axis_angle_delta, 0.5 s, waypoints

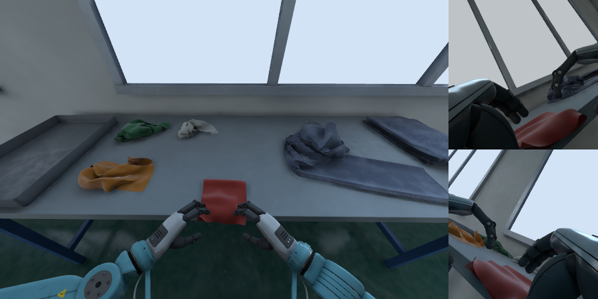R 387 -52 30, 44 63 -64, 62 31 72, 56, tips 15 11 124, 21 82 125, 4 83 125. L 390 66 29, 44 -62 -65, -63 30 -72, 57, tips 15 -11 124, 21 -82 125, 4 -83 125. Base. Head 0 40. Camera 198 0 467, 77 0 -64, 0 -100 0

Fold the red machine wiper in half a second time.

right position: 1.8 0.8 -2.3; rotation: 0.11 -0.58 -0.81 5.5; gripper: 7.3; thumb: 0.0 -0.9 0.0; index: 0.0 0.9 0.0; middle: 0.0 0.9 0.0
left position: 1.6 -0.4 -1.8; rotation: -0.10 -0.64 0.76 5.9; gripper: 6.8; thumb: 0.0 0.5 0.0; index: 0.0 -0.6 0.0; middle: 0.0 -0.6 0.0
base: 0.0 0.0 0.0
